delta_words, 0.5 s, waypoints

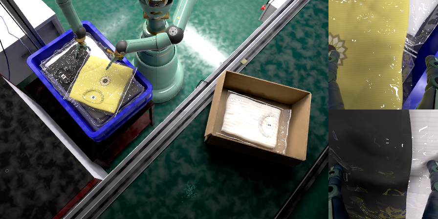R -435 1279 786, -15 98 -15, 70 21 68, 83, tips 0 -48 97, 0 49 97. L -244 1165 671, -48 88 6, 34 12 93, 83, tips 0 50 96, 0 -49 97. Camera 1486, 3 94 33, 100 -4 0

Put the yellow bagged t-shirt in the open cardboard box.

R right 0 tipaway 0 close 11t500502501i500498502 L left 9 down 77 away 8t500500500i500500500
